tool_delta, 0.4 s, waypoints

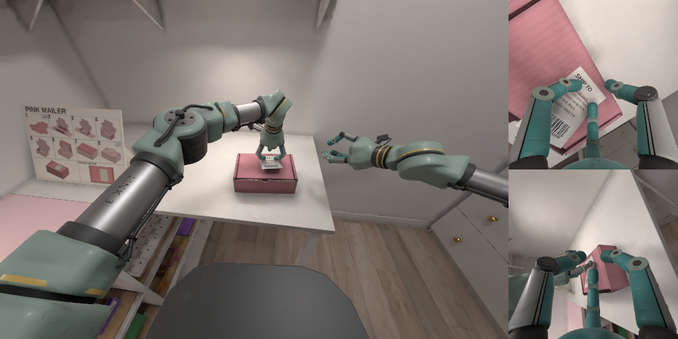R 259 338 481, -45 42 79, -1 88 -47, 26, tips 0 -21 146, 19 10 147, -18 10 147. L 63 419 564, 0 95 31, 3 -31 95, 40, tips 0 28 147, 24 -14 147, -24 -15 146. Base. Camera 518, 0 66 75, 100 0 0

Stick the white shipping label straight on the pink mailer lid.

R519494493500500500501t500501500i500500500m500500500 L501499507500500500507t500500500i506500502m497495502 B500500500
